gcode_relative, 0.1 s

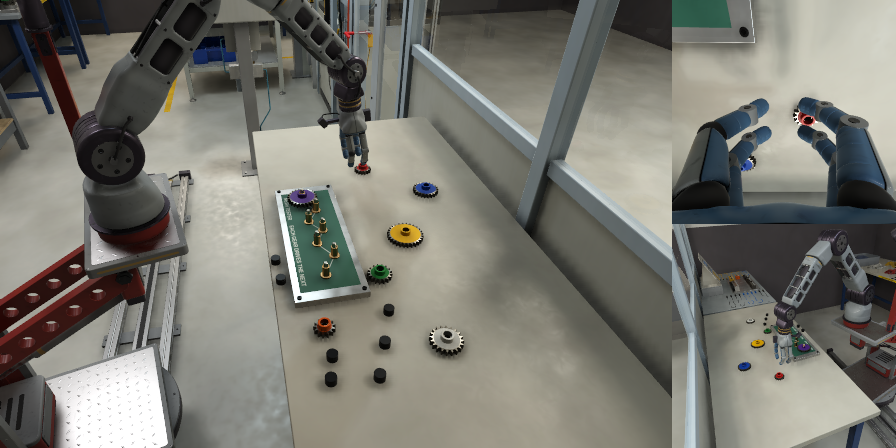R 873 49 926, 10 -2 -99, 18 98 0, 32, tips 19 -24 146, 18 24 147, -18 24 146, -18 -24 146. Base. Camera 358 -970 1548, 33 73 -60, 91 -41 0

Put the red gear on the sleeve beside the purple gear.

G91 G1 X17.5 Y7.1 Z-1.5 A0.1 B-0.2 C-0.8 S32.4
